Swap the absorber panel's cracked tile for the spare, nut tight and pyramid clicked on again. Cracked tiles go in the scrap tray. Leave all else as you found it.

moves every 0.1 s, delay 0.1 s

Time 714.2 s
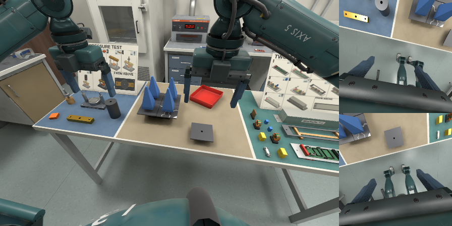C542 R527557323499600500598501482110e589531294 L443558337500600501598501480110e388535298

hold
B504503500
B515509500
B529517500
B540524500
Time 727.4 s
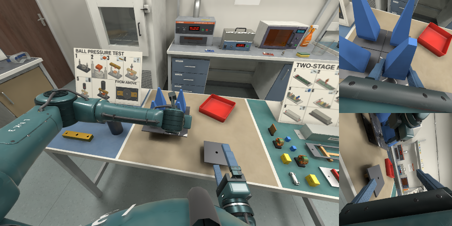C542 R541600312501505600500400505110e606599218 L508607358512570570598502482055e427557320

L500496500
L500496500
L500496500
L500496500
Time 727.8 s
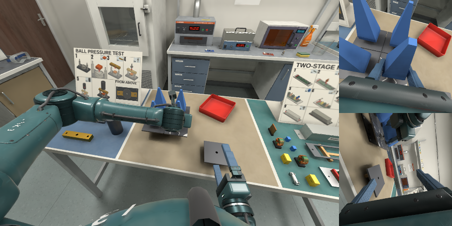C542 R541601310501505600500400505110e606600217 L509606357512570570598502482055e427558318

L499495500
L499494500
L500494500
L500494500
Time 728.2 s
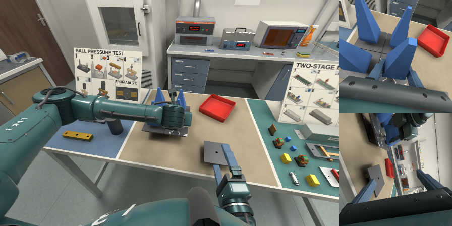C542 R540600312501505600500400505110e606599218 L508603358512570570598502482055e427556320

L500494500
L500495500
L500495500
L500494501
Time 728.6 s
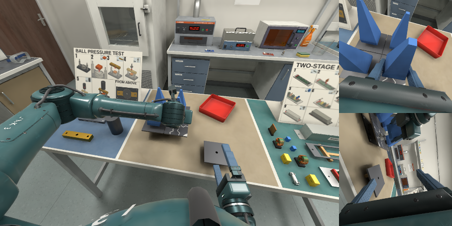C542 R540600312501505600500400505110e606599218 L508600358512570570598502482055e427555320

L500495501
L500497500
hold
hold
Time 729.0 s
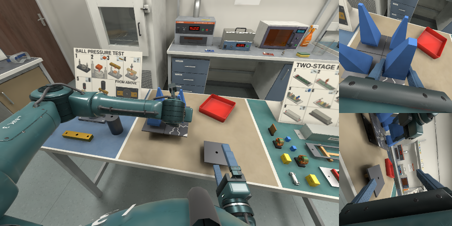C542 R540600312501505600500400505110e606599218 L508599358512570570598502482055e427554320

L500500499
L498500496
L496500491
L494501486
L492501482e493498499
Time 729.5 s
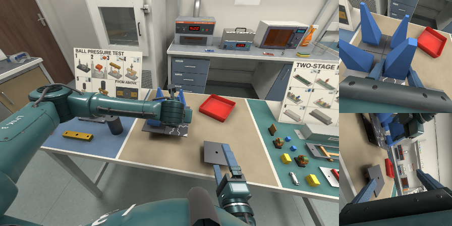C542 R540600312501505600500400505110e606599218 L507598356512570570598502482055e426554320

L490501478
L488501475
L485503477
L483505481
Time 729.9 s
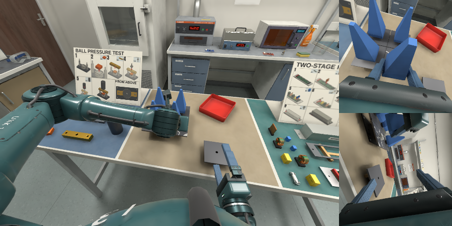C542 R540600312501505600500400505110e606599218 L503598347512570570598501482055e422554319

L481506485
L478508489
L476510493e476499490
L475511496
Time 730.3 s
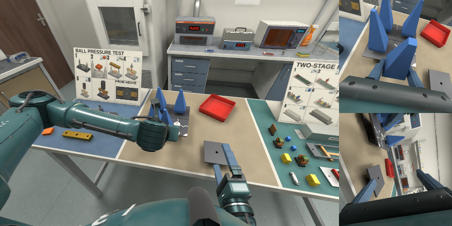C542 R540600312501505600500400505110e606599218 L495601340512570570598501482055e414556316

L474510497
L473511497
L472511497
L473512498
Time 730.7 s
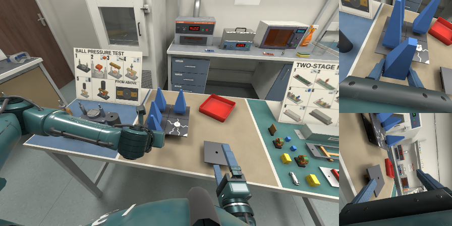C542 R540600312501505600500400505110e606599218 L483606338512570570598501482055e403556310

L475514498
L478516498
L483519498e487500488
L488522499
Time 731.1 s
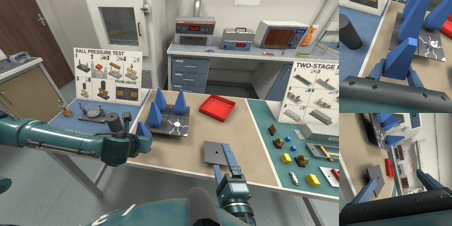C542 R541601310501505600500400505110e606600217 L473613336512570570598501482055e393558300

L493522500
L496521500
L498517501
L499512500
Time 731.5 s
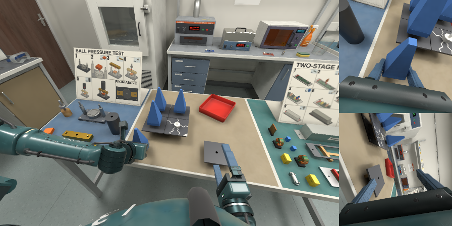C542 R540600312501505600500400505110e606599218 L469622337512570570598502482055e390559299

L499506500
hold
hold
hold
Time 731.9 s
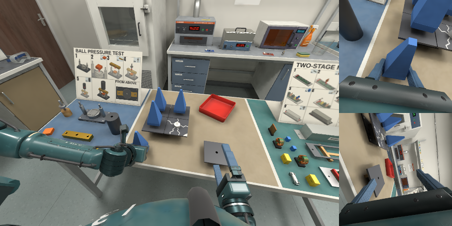C542 R540600312501505600500400505110e606599218 L468625337512570570598502482055e391561298

hold
L500501500
hold
L500502500
L500502500
hold
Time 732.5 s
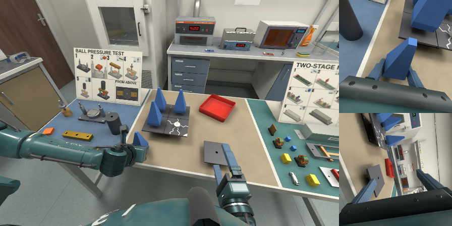C542 R540600312501505600500400505110e606599218 L468626337512570570598502482055e391561298

L500501500
L500502500
hold
L500502500
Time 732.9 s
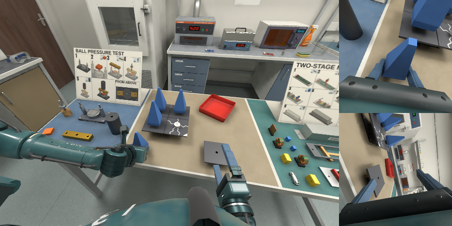C542 R540600312501505600500400505110e606599218 L468626337512570570598502482055e391561298

L500500500
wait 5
L500500500500500500527
L500500499
hold
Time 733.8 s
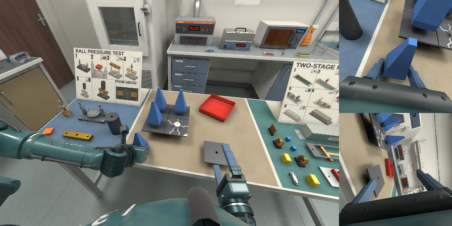C542 R540600312501505600500400505110e606599218 L468626337512570570598502482066e391561298

hold
hold
L500497499
L500493497
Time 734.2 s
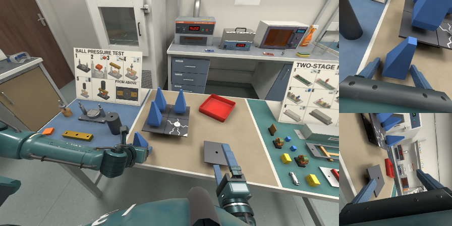C542 R540600312501505600500400505110e606599218 L468626337512570570598502482082e391561298

L499486495
L498480493
L498475492
L499472492499500500500
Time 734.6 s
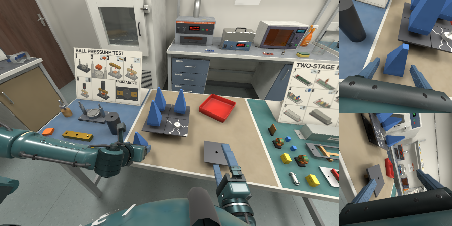C542 R540600312501505600500400505110e606599218 L468619334512570570598502482082e389559297

L500470494498500500500
L501469497496499500500e499484503
L503469500495499501500e503481508
L504470502495499501500
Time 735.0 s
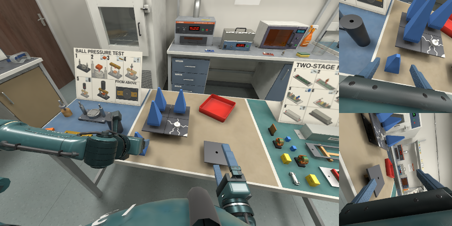C542 R541601310501505600500400505110e606600217 L468607331511573567598501483082e387555295

L507473504494498501500
L511477506492497501494
L518484507491497501500
L524491508490496501500
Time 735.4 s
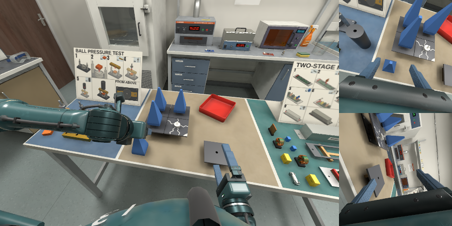C542 R541601310501505600500400505110e606600217 L472595332508580560599501486076e391548301

L527496508489496501494
L530498509488496501500e535494524
L530499509488496500495
L530499509489496500500
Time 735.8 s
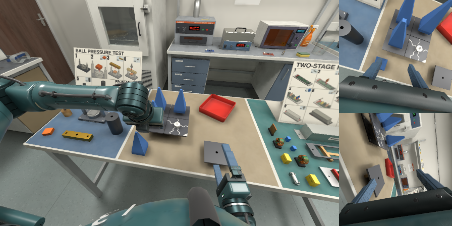C542 R541601310501505600500400505110e606600217 L484594336504589545600500492066e405545311

L530499509489496501494
L530498509489496501500
L529500510489496500495
L525503512489496500500
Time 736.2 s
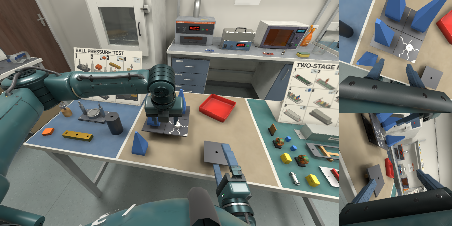C542 R541600312501505600500400505110e606599218 L497592341500596529600500498055e420544320

L520507515489496500495
L515511520489496500500
L511515522489497499494
L509517521490497499500
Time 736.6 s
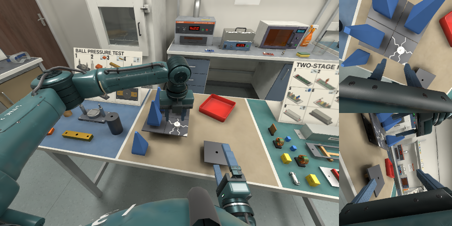C542 R540600312501505600500400505110e606599218 L505596349498599512600501504045e432546323

L507518517493497499500
L505519512495498499500
L502517507
L501514503499500500500e504502500
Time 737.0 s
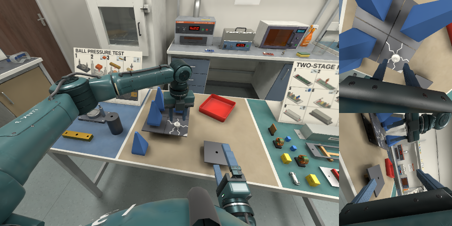C542 R540600312501505600500400505110e606599218 L508604355500600501600500508043e439550323

L500508502e502500500
L500502501
hold
hold
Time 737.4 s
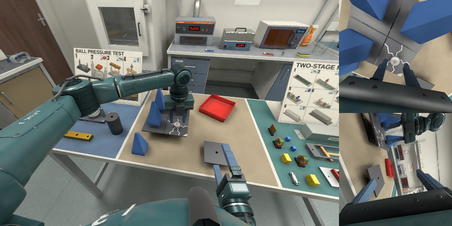C542 R540600312501505600500400505110e606599218 L508607356499600500600501508043e441551323

L500500500500500500497
L500503500500500500497
L500506500
L499508500
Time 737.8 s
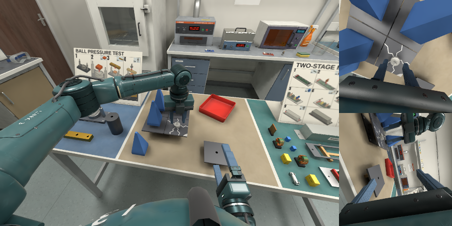C542 R540600312501505600500400505110e606599218 L508608356500600500600500508040e441551323

L499508500
L499508500
L500508500501500500497
L500507500
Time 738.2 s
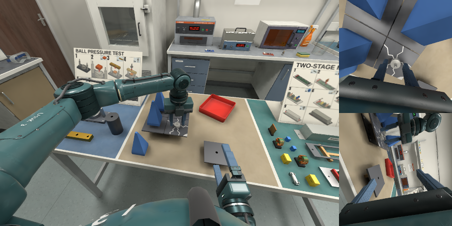C542 R541600312501505600500400505110e606599218 L508612356499600500600501508037e440553322

L500507500
hold
hold
hold
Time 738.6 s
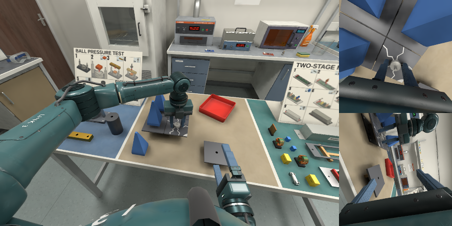C542 R541600312501505600500400505110e606599218 L508614356500600501600500508037e440554322

L500500500500500501463
hold
L500500501500500500500
hold
hold
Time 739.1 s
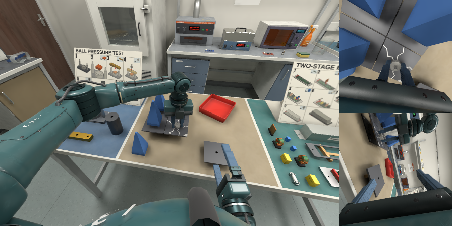C542 R540600312501505600500400505110e606599218 L508614356499600501600501508027e441554322

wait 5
L500500501500499500500
L500500501500498500500
L500500501500497500500
L500500501500496500500
L500500501500496500500
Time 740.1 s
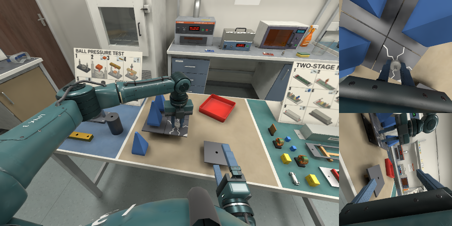C542 R540600312501505600500400505110e606599218 L508614356499600501600501510026e441555322

L500500501500497500500
hold
hold
L500500501500499500505
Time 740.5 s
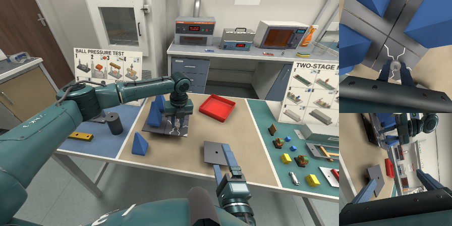C542 R541600312501505600500400505110e606599218 L508614356499600501599501513026e441555322

hold
L500500500
hold
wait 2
L500500500500495500500
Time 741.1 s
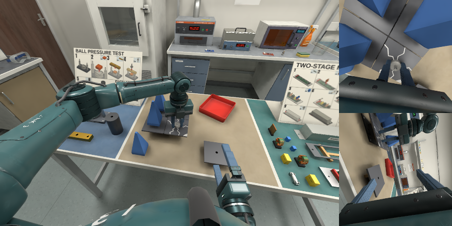C542 R541600312501505600500400505110e606599218 L508614356499600501599501514027e441555322

L500500500500487500500
L500500500500481500500
L500500500500479500500
L500500500500480499500
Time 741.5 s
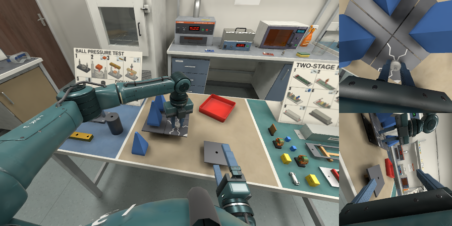C542 R540600312501505600500400505110e606599218 L508614356499600501595501531027e441555322

L500500500500480499500
L500500500500480500500
L500500500500480500500
L500500500500480500500
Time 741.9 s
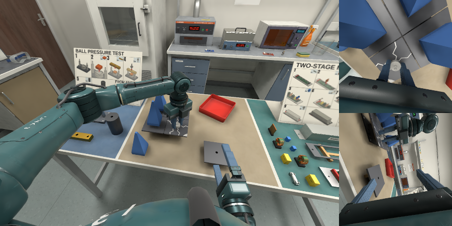C542 R540600312501505600500400505110e606599218 L508614356499600500581501558027e441556322

L500500500500480500500
L500500500501480500500
L500500500501480500500
L500500500500480500500
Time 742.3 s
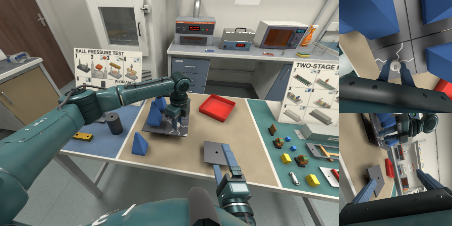C542 R540600312501505600500400505110e606599218 L508614356499600500560501580027e441558321

L500500500500481500500
L500500500500488500500
hold
hold
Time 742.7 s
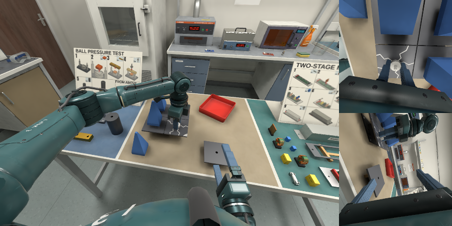C542 R540600312501505600500400505110e606599218 L508614356499600499537501593027e441559321

L500500500500500500515
hold
hold
hold
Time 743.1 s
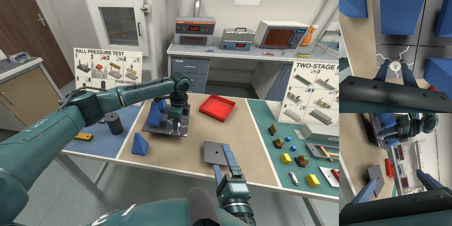C542 R540600312501505600500400505110e606599218 L508614356499600499537501593040e441559321

hold
hold
L500500500500513500500
L500500500500537500500
L500500500500553500500
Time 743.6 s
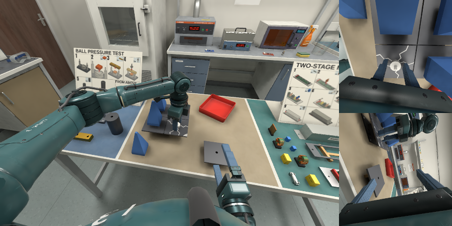C542 R540600312501505600500400505110e606599218 L508614356499600500544501590042e441559321

L500500500500558500500
L499500500500560500500
L499500501500560500500
L500500501500559500500
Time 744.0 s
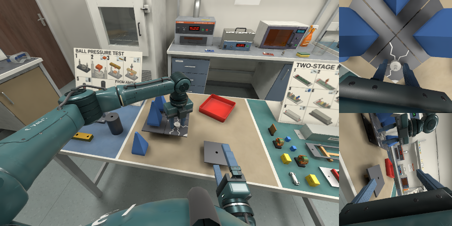C542 R540600312501505600500400505110e606599218 L508614356499600501597501526042e441558321

L501500500500559500500
L501500499500559501500
L500500500500559501500
L500500500500559500500
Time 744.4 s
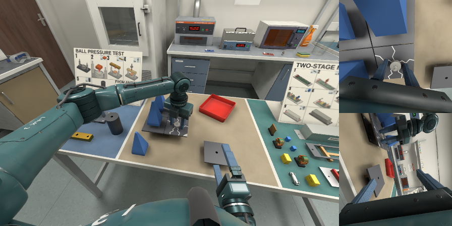C542 R540600312501505600500400505110e606599218 L508614356499600502580501441042e441556322

L500499500500559500500
L500499500500559500500
L500500500500560500500
L500501500500546500500
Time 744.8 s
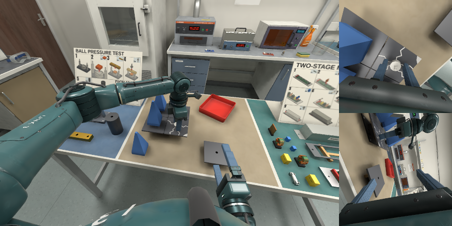C542 R541601310501505600500400505110e606600217 L509615354501600501504501400042e441556320

L500500500500522500500
hold
hold
hold
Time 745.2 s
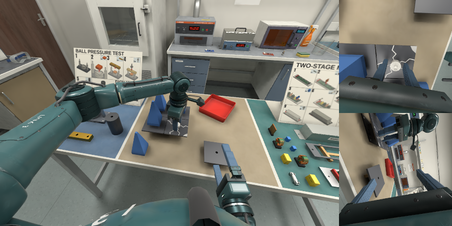C542 R540600312501505600500400505110e606599218 L508614356501600501463501407042e440555322

hold
L500500500500500500496
hold
L500500500500500500496
hold
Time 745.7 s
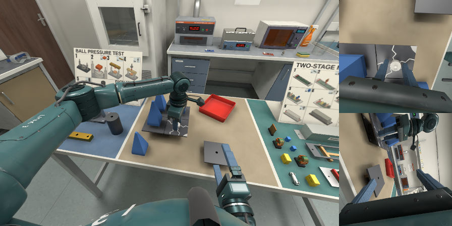C542 R540600312501505600500400505110e606599218 L508614356501600501463501407038e440555322

L500500500500500500496
hold
L500500500500500500496
hold
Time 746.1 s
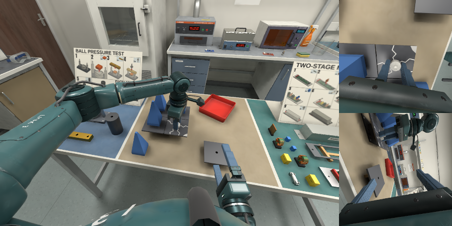C542 R540600312501505600500400505110e606599218 L508614356501600501463501407030e440555322

L500500500500500500496
hold
L500500500500500500496
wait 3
L500500500500500500505
hold
hold
L500500500500487500500
L500500500500465500500
L500500500500450500500
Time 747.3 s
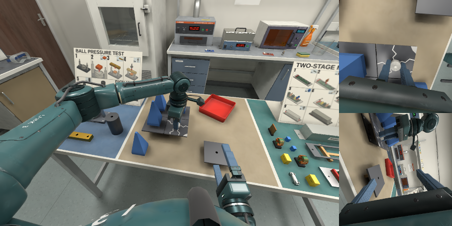C542 R541600312501505600500400505110e606599218 L508614356501600501470501405027e440555322

L500500500500445500500
L500500500500444500500
L500500500500445500500
L500500500500444500500
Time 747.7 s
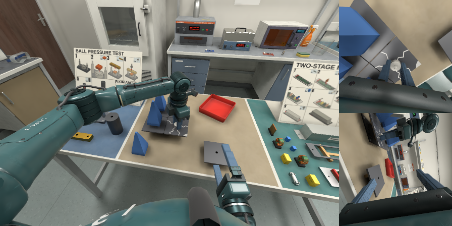C542 R540600312501505600500400505110e606599218 L508614356500600502548501412027e441558321

L500500500500444500500
L500500500500444500500
L500500500500444500500
L500500500500444500500
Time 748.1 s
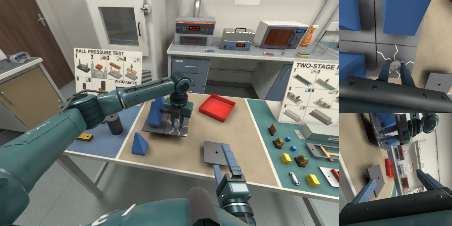C542 R540600312501505600500400505110e606599218 L508614356499600501597501478027e442562320

L500500500500444500500
L500500500500445500500
L500500500500444500500
L500500500501444500500
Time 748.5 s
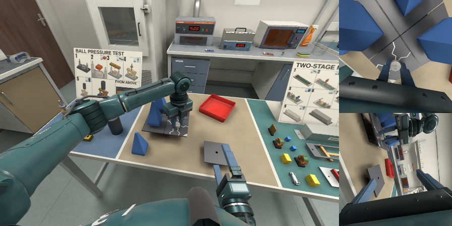C542 R540600312501505600500400505110e606599218 L508614356498600500582501558027e443565319

L500500500501444500500
L500500500500448500500
L500500500500467500500
hold
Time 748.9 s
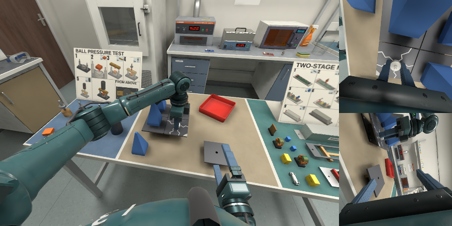C542 R540600312501505600500400505110e606599218 L507614355499600499512501599027e445570317

hold
hold
L500499500500500500500
L500498500
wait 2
L500500500500500500515
hold
